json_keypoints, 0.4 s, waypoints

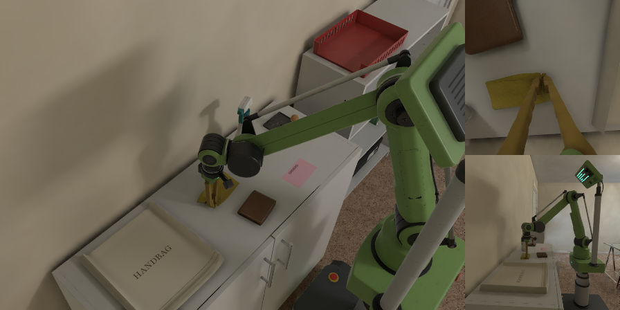R 606 340 19, 1 0 -100, -12 99 0, 2. Camera -21 1006 1258, 43 -52 -74, -75 -66 4
{"arm": {"points": [605.0, 340.1, 138.6, 607.1, 328.9, 18.7, 604.4, 350.8, 18.6]}}

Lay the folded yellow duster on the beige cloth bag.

{"arm": {"points": [598.6, 408.8, 205.4, 600.5, 398.8, 85.4, 598.1, 418.7, 85.4]}}
